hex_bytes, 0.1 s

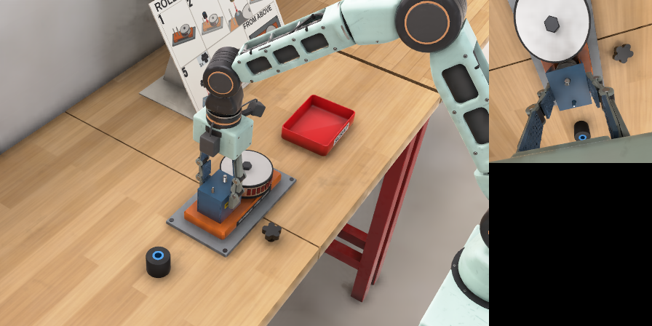R 13 948 954, 0 100 0, 83 0 -56, 57. Base. Camera 1890, 4 67 74, 100 -7 0

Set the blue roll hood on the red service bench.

8018017DC800800800A87800800800
